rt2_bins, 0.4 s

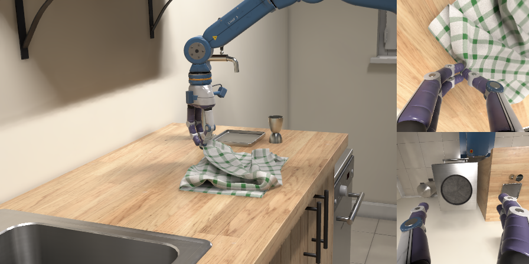R 532 -234 1334, 0 0 -100, 0 100 0, 126, tips 0 -75 146, 12 74 147, -12 74 147. L 653 423 981, 0 0 -100, -85 52 0, 0, tips 0 7 146, 12 -6 147, -12 -5 147. Camera 76 1709 1340, 40 -88 -23, -91 -41 -4

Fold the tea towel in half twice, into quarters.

0 128 128 128 128 128 128 0 128 128 128 128 128 128 128 128 128 140 147 115 129 119 150 255 128 128 128 128 128 128 128 128 128
